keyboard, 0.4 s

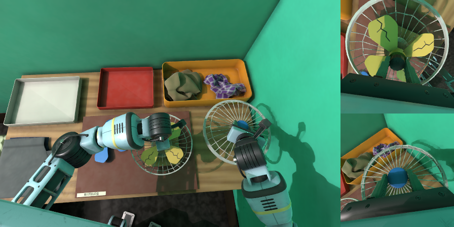R 297 681 217, 27 72 64, 92 1 -39, 50. L -15 777 181, 0 100 0, 20 0 -98, 37. Base. Camera 1729, 3 93 37, 100 -3 0

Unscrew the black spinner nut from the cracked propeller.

R> x11 L> d1 r1 q47 x12
